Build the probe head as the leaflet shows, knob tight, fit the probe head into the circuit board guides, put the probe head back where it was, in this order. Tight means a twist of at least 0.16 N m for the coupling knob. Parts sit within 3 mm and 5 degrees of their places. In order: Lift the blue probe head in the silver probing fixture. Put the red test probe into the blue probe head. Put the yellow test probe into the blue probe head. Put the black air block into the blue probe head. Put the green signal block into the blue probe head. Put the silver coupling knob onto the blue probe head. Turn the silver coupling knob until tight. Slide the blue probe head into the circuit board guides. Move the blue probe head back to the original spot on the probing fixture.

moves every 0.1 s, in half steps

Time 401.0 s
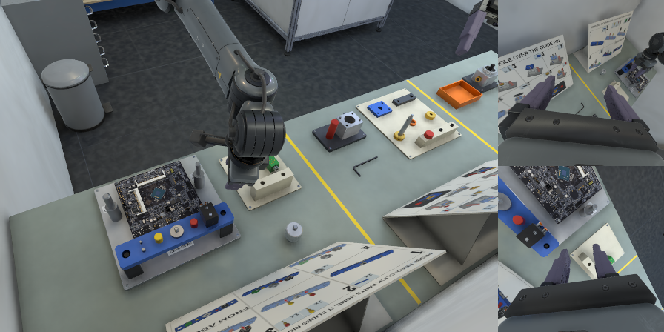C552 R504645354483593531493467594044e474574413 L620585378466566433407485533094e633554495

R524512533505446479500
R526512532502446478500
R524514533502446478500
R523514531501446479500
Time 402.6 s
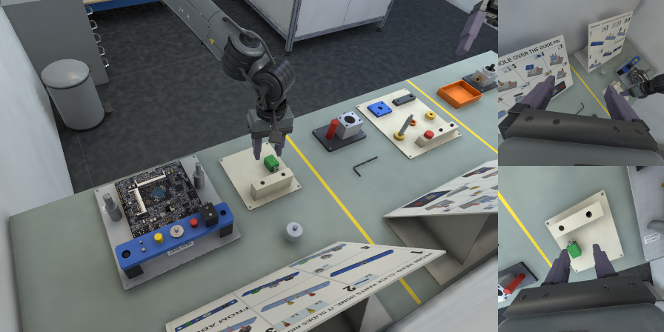C552 R526659380507600493404504473044e454568430 L620585378466566433407485533094e633554495

R526518525464458487500e433482427
R524518521459466485500e455488431
R517516516461476486500e479494455
R511512508469486489500
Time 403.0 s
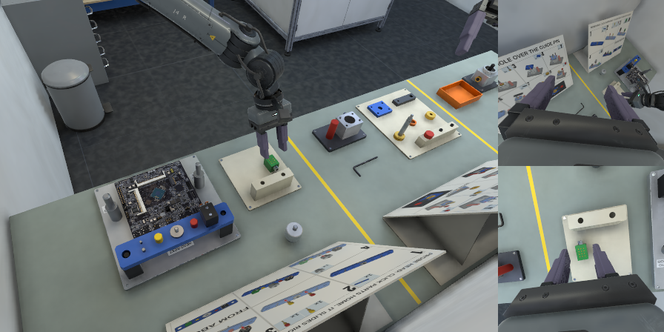C552 R530662385520593468413502450044e444566416 L620585378466566433407485533094e633554495

R507512501481494494500
R502514499
R502510499499500498500
R500506500
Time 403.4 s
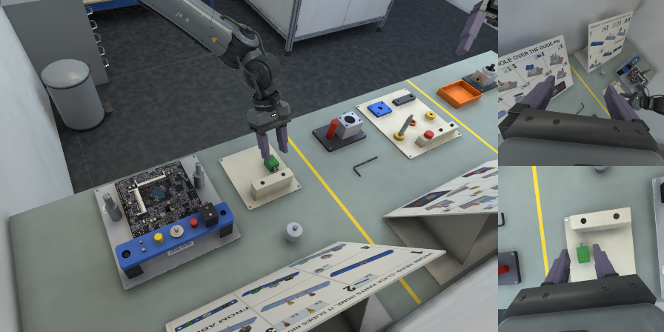C552 R531665385523590463414501448044e445566416 L620585378466566433407485533094e633554495

R497504499
R500502500
hold
hold
hold
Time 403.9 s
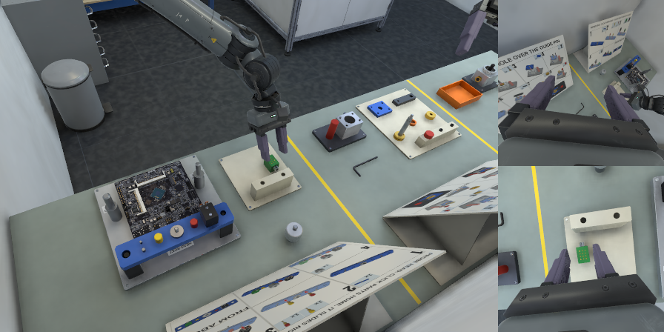C552 R531665385523590464414501448044e445566416 L620585378466566433407485533094e633554495

R501512497499500503500
R502524495500500504500
R503528496
R499528498
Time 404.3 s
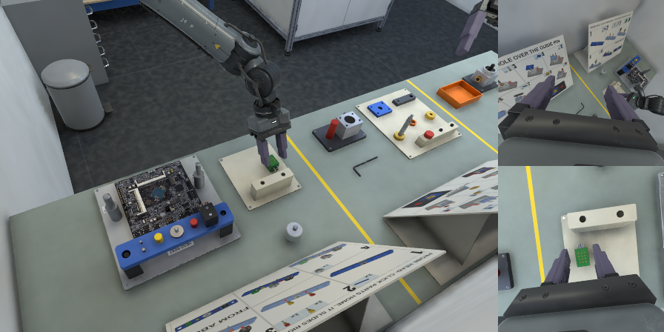C552 R531670384521591464414499448044e449567416 L620585378466566433407485533094e633554495

R500520500
R500510500
R500504500
hold
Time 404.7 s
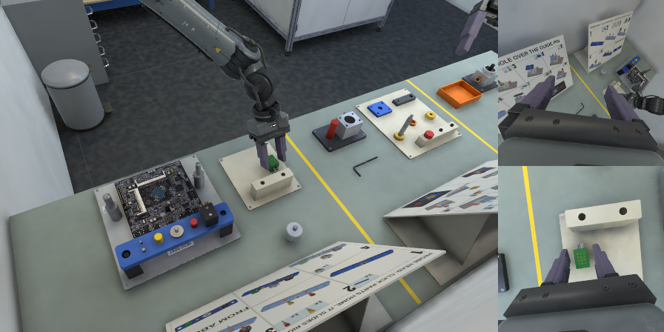C552 R531672384521591464414499448044e450568416 L620585378466566433407485533094e633554495

hold
R500500500500500500460
R500500500500500500460
R500500500500500500460
hold
R500500500500500500460
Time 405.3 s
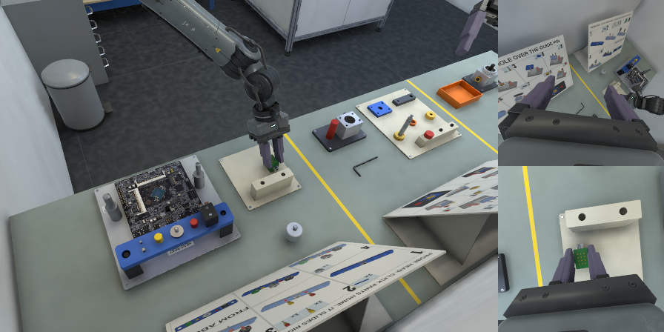C552 R531672384521591464414499448025e450568416 L620585378466566433407485533094e633554495

R500500500500500500473
hold
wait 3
R500494500
R500486500
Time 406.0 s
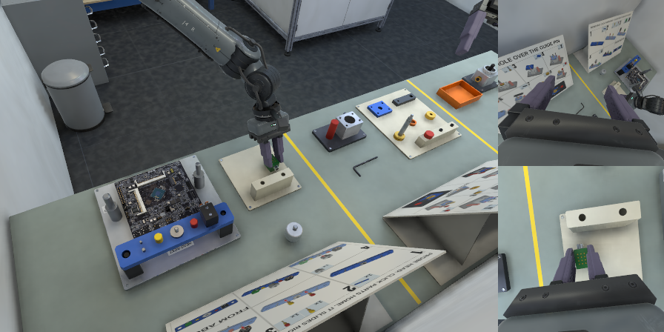C552 R531671384521591464414499448025e450568415 L620585378466566433407485533094e633554495

R500478500
R498474501503502501500
R491474496513506504500
R480472488525512509500
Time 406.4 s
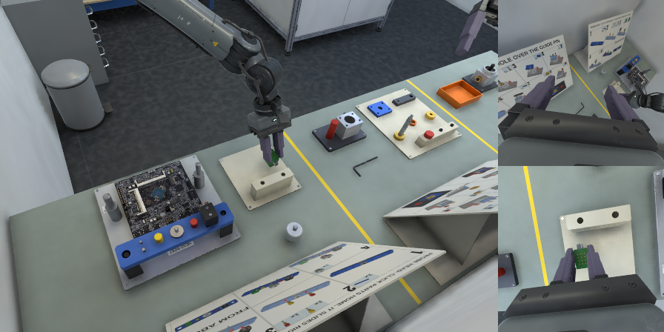C552 R530666383518594470413501451025e447567415 L620585378466566433407485533094e633554495

R470470477536522513500e490494528
R460470471540532513500e515504560
R456472467538540512500e544512576
R452472464533546512500e570516574
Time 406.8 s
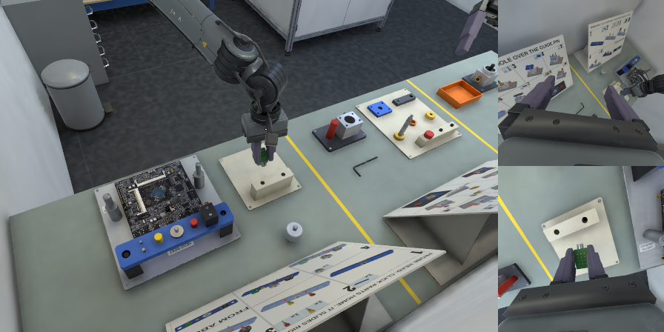C552 R521659376505600494403503477025e450567426 L620585378466566433407485533094e633554495

R453472466528552515500e582516559
R453476466522554516500
R457476464517554516500
R457476461515554517500
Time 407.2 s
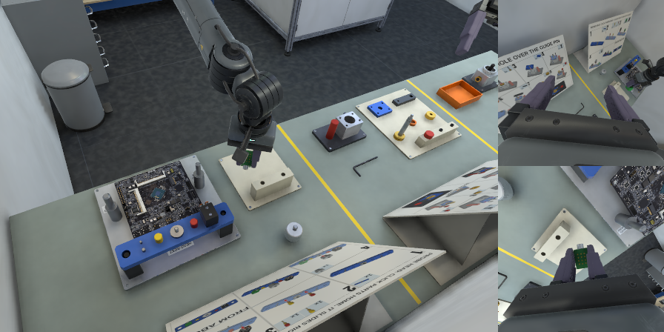C552 R511653369495599511402493517025e466570435 L620585378466566433407485533094e633554495

R456476459513556516500
R456476459509556518500
R458478459506556520500
R457478457503556519500
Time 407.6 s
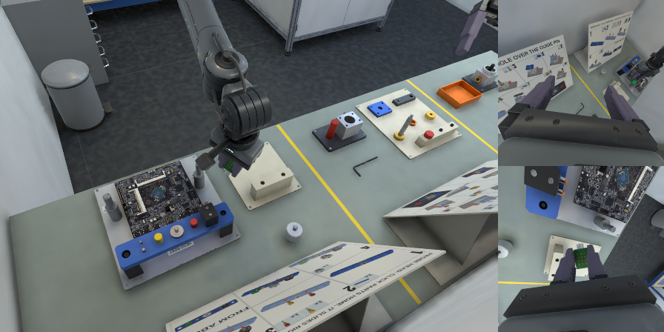C552 R501648359489597521420479556025e473572430 L620585378466566433407485533094e633554495

R457478457503554519500
R456480459503554519500
R457480457499554521500
R457482457498554522500
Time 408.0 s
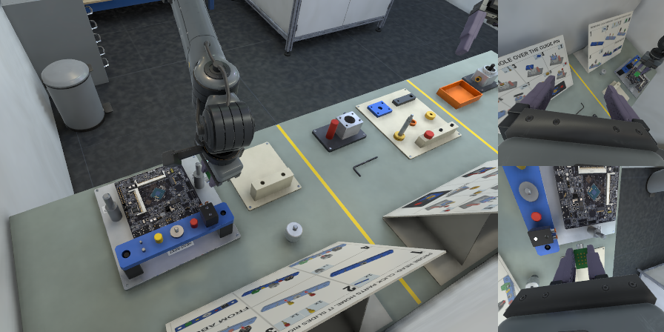C552 R491644350484595527454469583025e473573421 L620585378466566433407485533094e633554495

R455482456498554522500
R455482456497554520500
R455486456495554521500
R456488458496554522500
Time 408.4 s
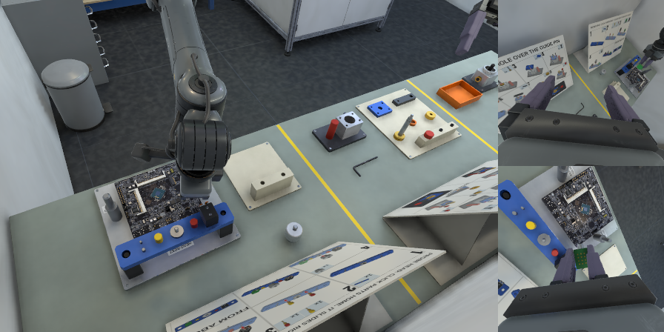C552 R481640340482593531498468595025e471573411 L620585378466566433407485533094e633554495

R456488455493554522500
R456488455493552522500
R455492456493552522500
R455496453491552522500
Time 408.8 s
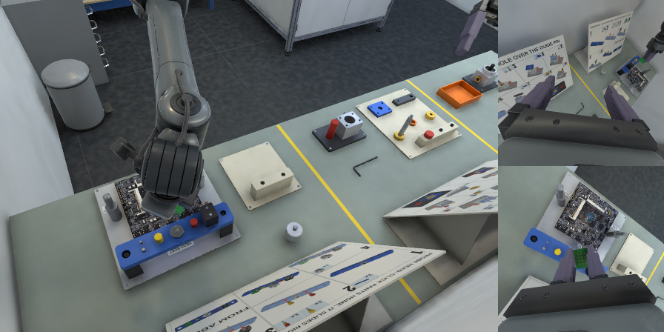C552 R471638330480592535541476588025e468572400 L620585378466566433407485533094e633554495

R455502453491554522500
R456506455491554522500
R458518459490552523500
R464530465489550522500
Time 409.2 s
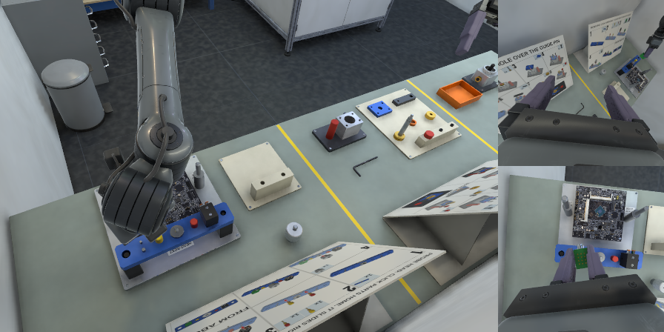C552 R461642321479590537576492564025e468568387 L620585378466566433407485533094e633554495

R477532478491542518500
R490528489494532514500
R498524496496518509500e517492480
R502518499e514496488
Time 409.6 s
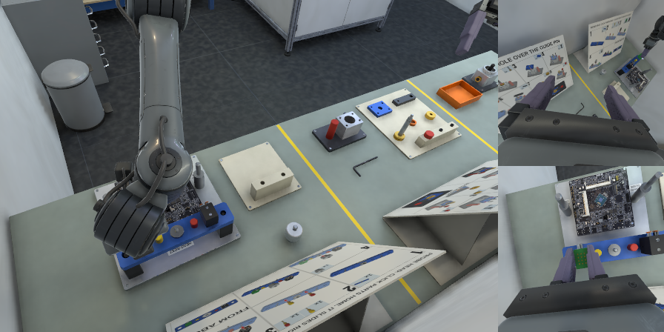C552 R459647318478590538588502547025e471566380 L620585378466566433407486533094e633554495

R502510499
R500506500
R500504500 L500500500
hold
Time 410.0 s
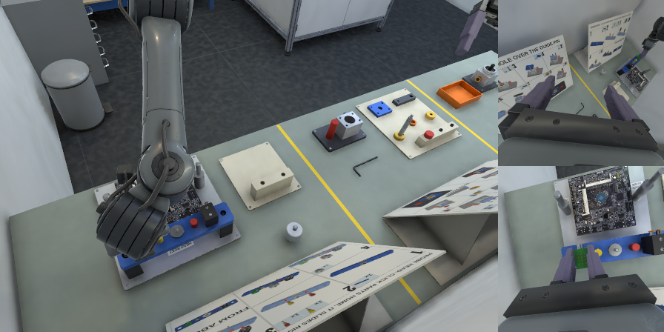C552 R459649318478590538588502547025e472566379 L620585378466566433407485533094e633554495

hold
hold
R499500503499500498500
R497500504500500496500
R496504505
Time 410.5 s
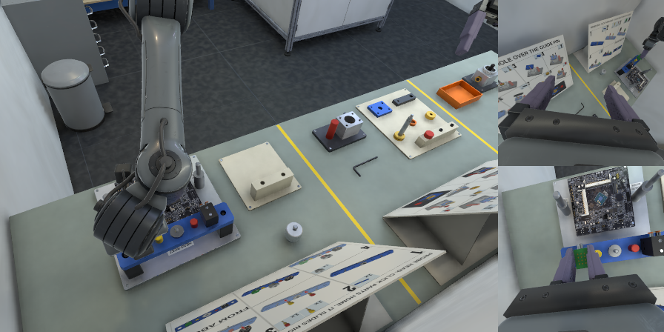C552 R459649319480591537588500547025e472566380 L620585378466566433407485533094e633554495

R498508501499500498500
R500510500
R500510500
R500508500
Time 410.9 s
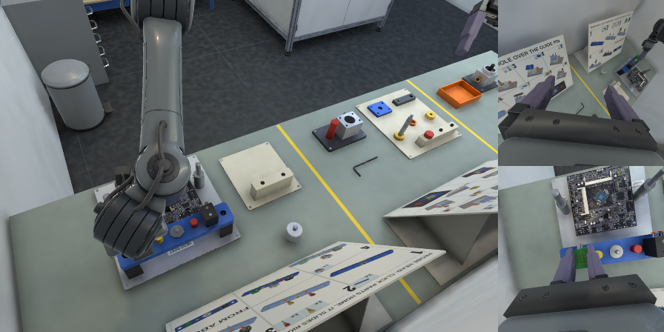C552 R459651319480591537588500547025e473566380 L620585378466566433407485533094e633554495

R500508500
R500508500
R502508499
R502508499
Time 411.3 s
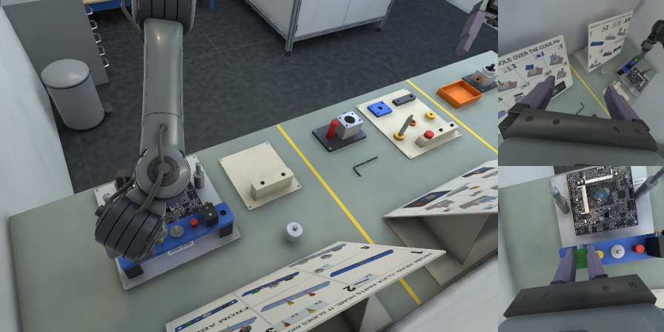C552 R459653319480591537588500547025e474566379 L620585378466566433407485533094e633554495

R500510500
R501512502
R501516502
R501518502
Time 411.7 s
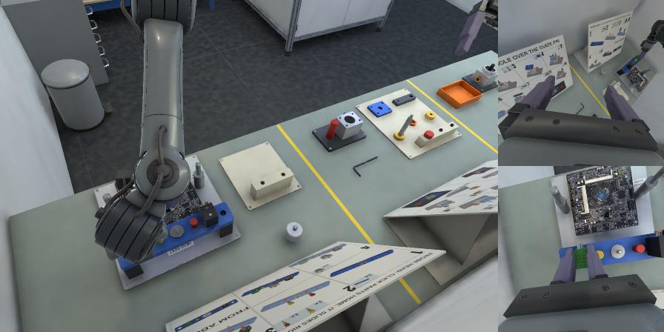C552 R459653319480590538588499547025e474565378 L619585378466566433407485533094e633554495

R501500502500500500500
hold
hold
hold
hold
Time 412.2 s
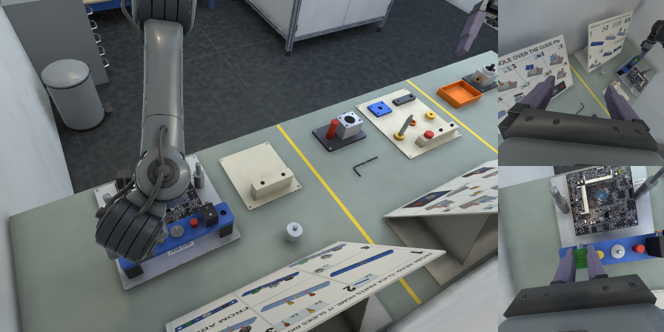C552 R459653319480590538588499547025e474565378 L620585378466566433407485533094e633554495

hold
R500496500497500499500
R500494500
R500494500500500500500
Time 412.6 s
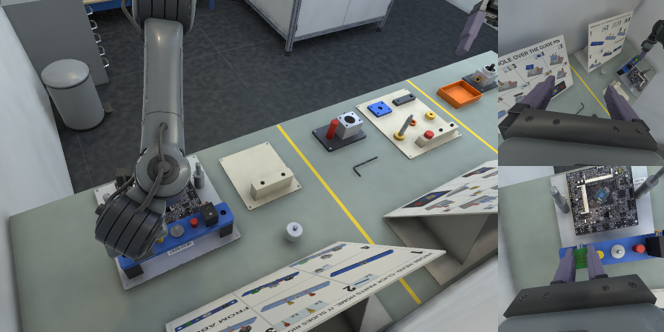C552 R459652319480591537588500547025e474566379 L620585378466566433407485533094e633554495

hold
hold
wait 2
R500500500
R500500500502500499510
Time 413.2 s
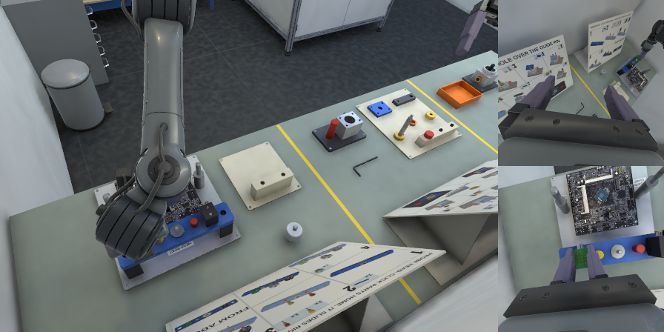C552 R459653319480591537588500547025e474566379 L620585378466566433407485533094e633554495

R500500500502500499509
hold
hold
hold
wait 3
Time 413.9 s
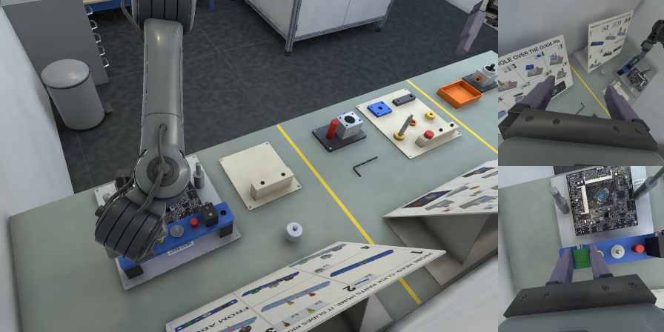C552 R459652319481591538588499547034e474566379 L620585378466566433407485533094e633554495

R500486500
R500472500500500500522
R500462500
R500460500
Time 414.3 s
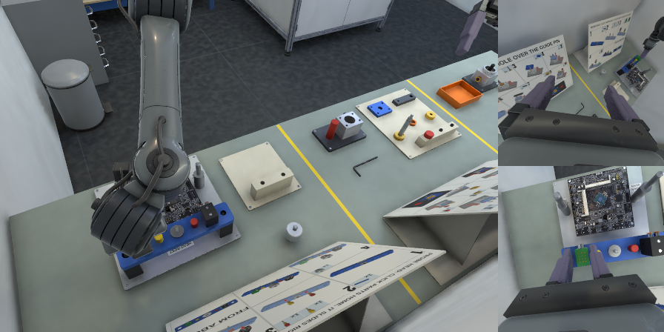C552 R459647319480591537588500547034e471566381 L620585378466566433407485533094e633554495

R500474500
R500492500500500500500
hold
hold
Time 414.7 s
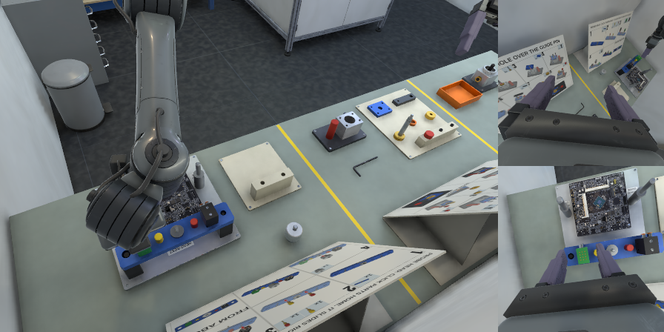C552 R459644319480591537588500547056e469567382 L620585378466566433407485533094e633554495

hold
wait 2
R504502498499500503500
R508504494496498505500
R513504486494498505500
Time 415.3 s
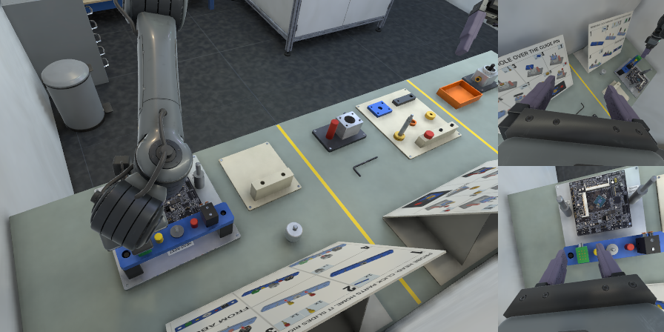C552 R460644318479591536588502548056e470567382 L620585378466566433407485533094e633554495

R519506481493498508500e504500500
R530508475488496511500e504502503
R538510474485494510500e506502503
R551512472482494509500e507502501
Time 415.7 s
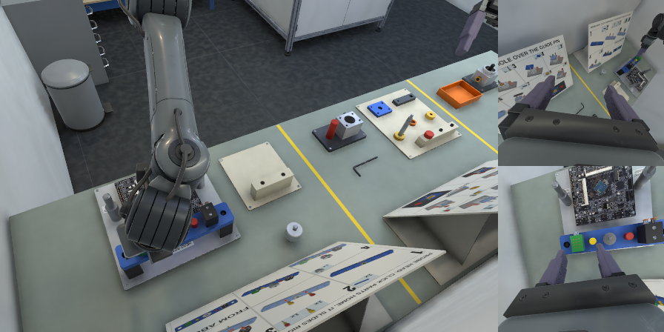C552 R466646313471592528586512550056e471567382 L620585378466566433407485533094e633554495

R559514470480494508500e507502501
R572516474478494505500e508502503
R583516477475494499500e511502503
R595518484477494494500e511502503
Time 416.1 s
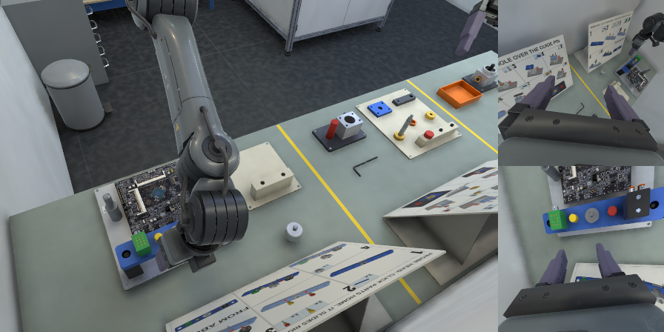C552 R482649307466593510583525550056e473567382 L620585378466566433407485533094e633554495

R604520496478496489500e510502502
R607520507479498486500e509502504
R609518520485498483500e509502504
R610518533490498480500e511504503
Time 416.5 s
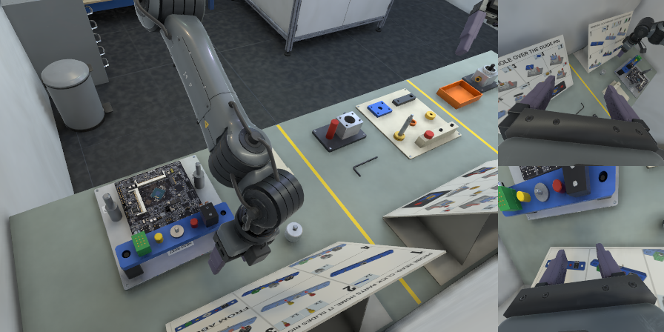C552 R506654309475597495584524549056e475567382 L620585378466566433407485533094e633554495

R603514543493500479500e509502504
R597512553498500479500e508502503
R586512557502502478500e508502503
R572510560506502481500e508502503
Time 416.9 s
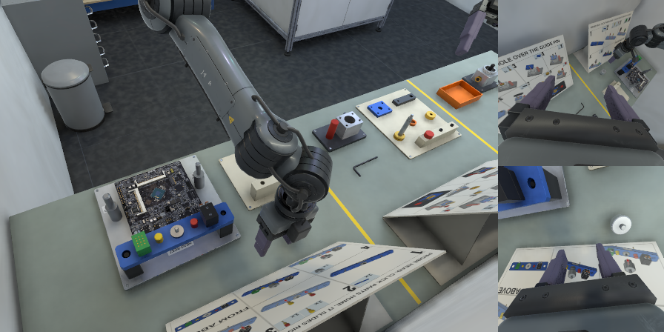C552 R527657320490599493587513548056e477568383 L620585378466566433407485533094e633554495

R560506559508502485500e505500502
R547504552508502489500e505500502
R533504542507502492500e505500502
R523502531505502493500e503500501
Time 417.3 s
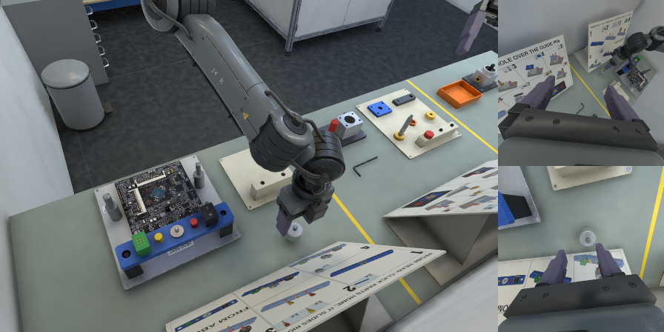C552 R538658332498600498588503547056e479568383 L620585378466566433407485533094e633554495

R513500520504500495500e502500499
hold
hold
R500514500
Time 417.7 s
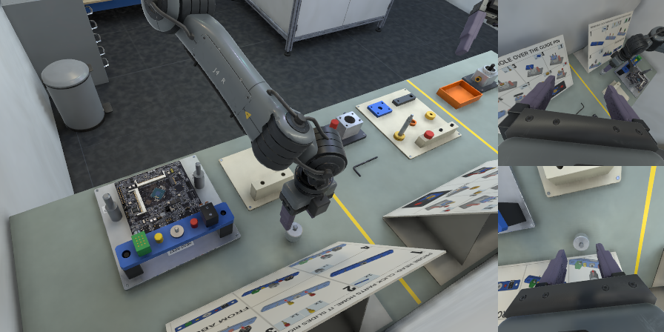C552 R540658334500600500588500547056e479568383 L620585378466566433407485533094e633554495

R500526500
R500524500
R499514498
R500506500
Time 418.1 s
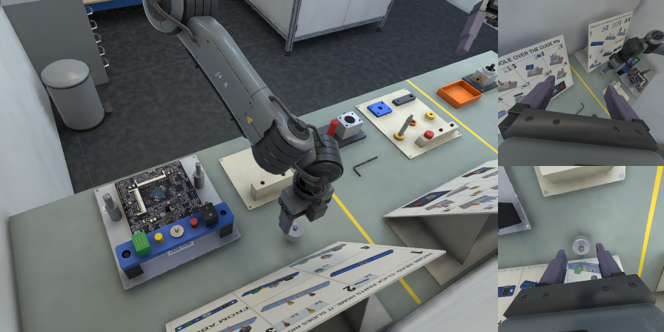C552 R540663334500600500588500547056e480567382 L620585378466566433407485533094e633554495

R500502500
hold
hold
R500508500
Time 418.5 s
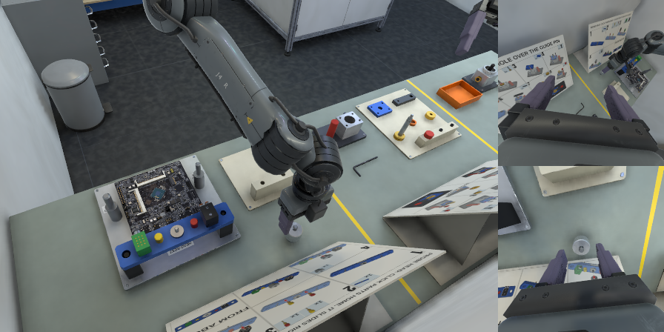C552 R540663334500600500588500547056e480567382 L620585378466566433407485533094e633554495

R500516500498502501500
R503526501
R501536502500500500500
R500540500
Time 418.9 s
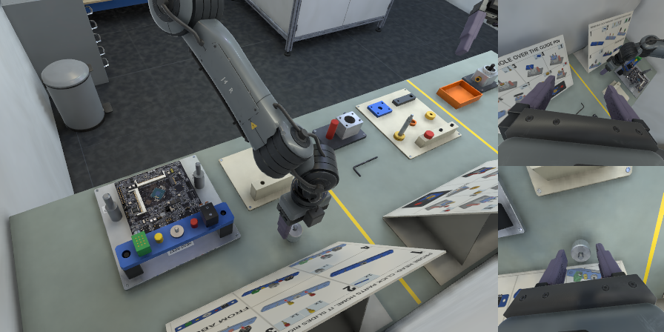C552 R540670334500600499588500547056e482567381 L620585378466566433407485533094e633554495

R499538498
R500526500
R500512500
hold
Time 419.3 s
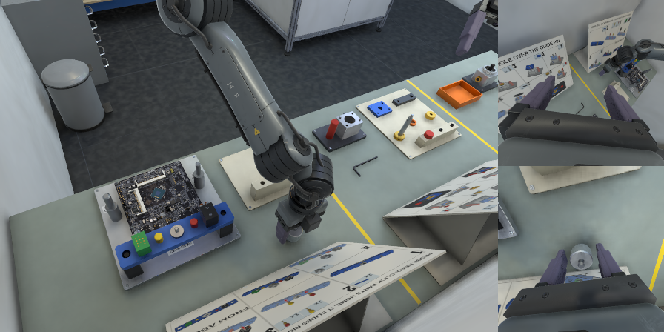C552 R540675334500600499588500547056e486566379 L620585378466566433407485533094e633554495

hold
R502500499500500500477
hold
hold
hold
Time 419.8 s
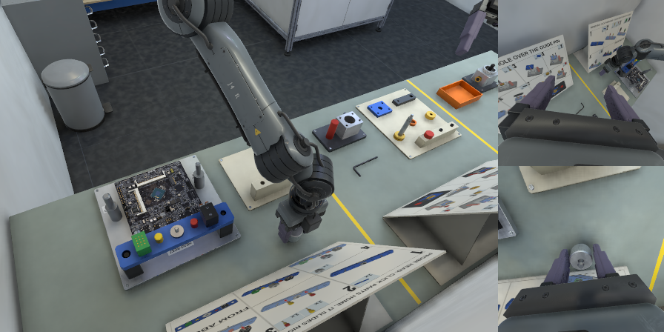C552 R540675334500600499588500547038e486566379 L620585378466566433407485533094e633554495

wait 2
R500498500500500500494
hold
R500500500
R500500500
hold
R500498500
R500492500
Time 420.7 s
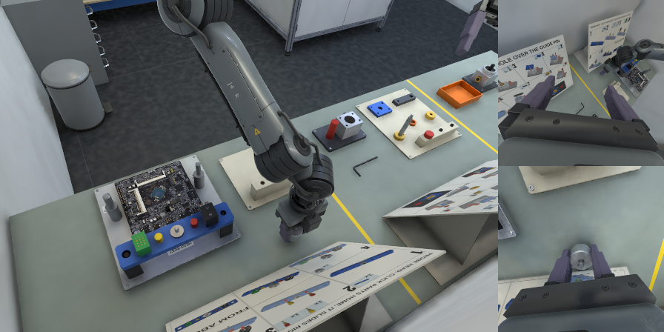C552 R540675334500600499588500547037e486566379 L620585378466566433407485533094e633554495

R500486500
R500480500
R500470500500498500500
R495460498500486500500
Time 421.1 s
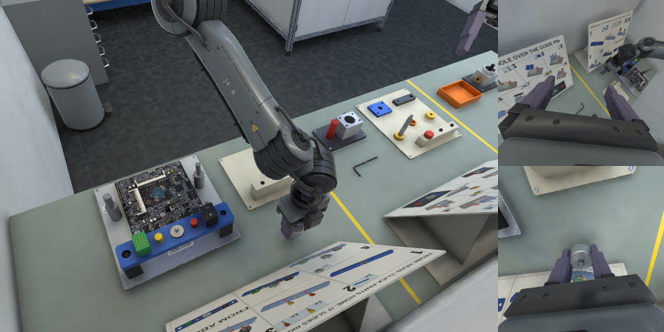C552 R540670335500600499588500547037e483567381 L620585378466566433407485533094e633554495

R487454497500470500500
R475448495500454500500
R461444493501446502500
R449448493501442502500
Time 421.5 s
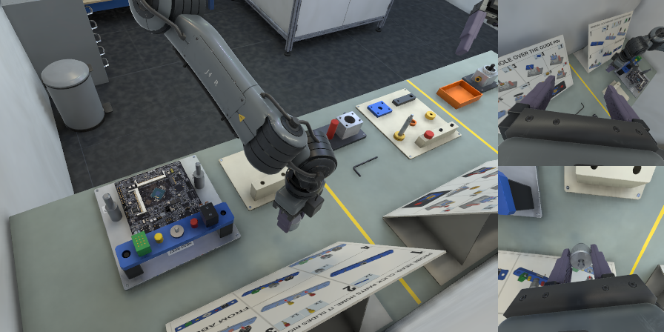C552 R534659334500600499569501573037e474566379 L620585378466566433407485533094e633554495

R444454491503440501500
R436460490503442501500
R434466489500442500500
R430472491500440500500
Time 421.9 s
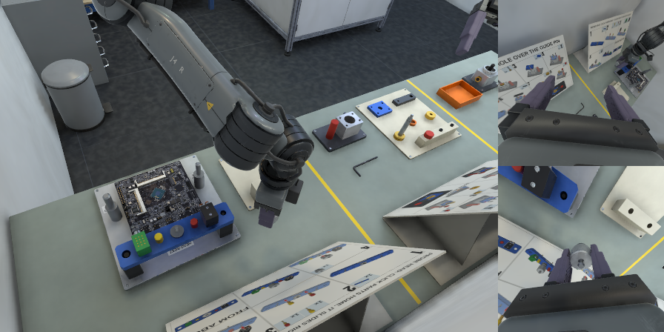C552 R521649332500600499530501595037e461561375 L620585378466566433407485533094e633554495

R430476491503440501500
R429478489503442501500
R427482490500442500500
R425484489500442500500
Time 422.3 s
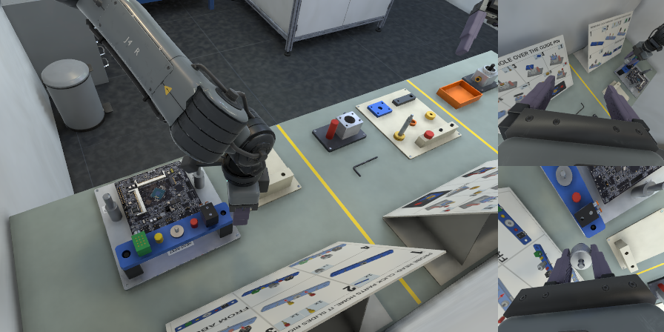C552 R505645330500600500484500599037e447553371 L620585378466566433407485533094e633554495

R426488489500442500500
R428490488500442500500
R427494490500442500500
R427498490500442500500
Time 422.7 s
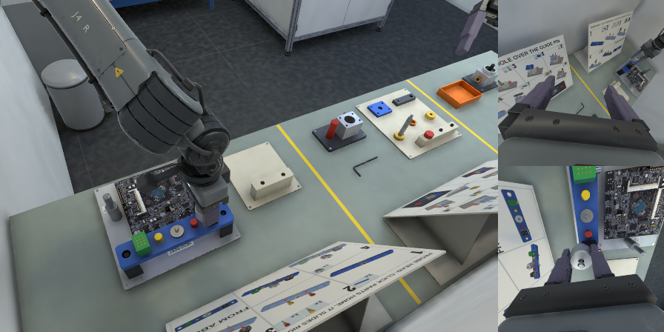C552 R489643327500600500442500582037e434543369 L620585378466566433407485533094e633554495

R429504489500444500500
R445510490500452500500
R464516496500464500500
R484516499500480500500
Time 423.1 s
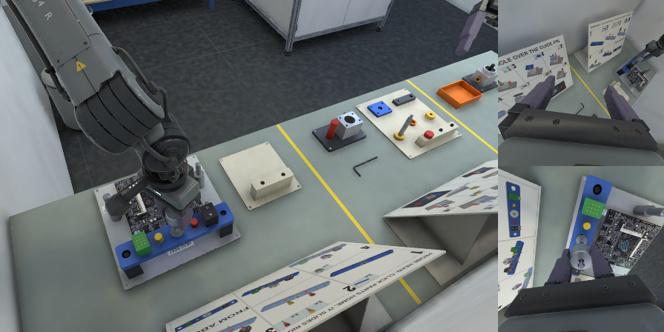C552 R476645326500600500417500555037e429536367 L620585378466566433407485533094e633554495

R495514498
R501510497
R502506499
hold
